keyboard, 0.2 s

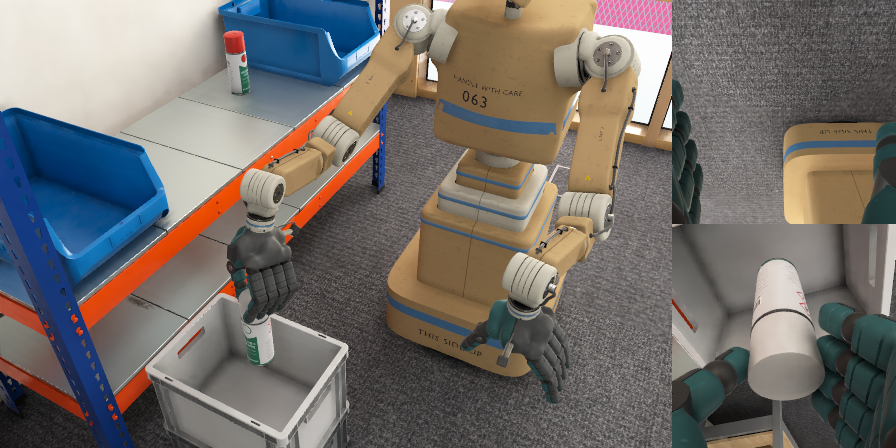R -206 962 974, -15 96 -22, 70 -5 -71, 53, tips 0 -40 179, 43 39 183, 14 39 183, -14 39 183, -43 38 183. L 341 996 820, 8 99 14, -87 0 49, 156, tips 0 97 180, 43 -93 183, 14 -93 183, -14 -93 183, -43 -93 183. Camera 1539, -1 61 79, 100 2 0

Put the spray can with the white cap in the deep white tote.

R> f18 x15 L> d2 f30 w3 i1
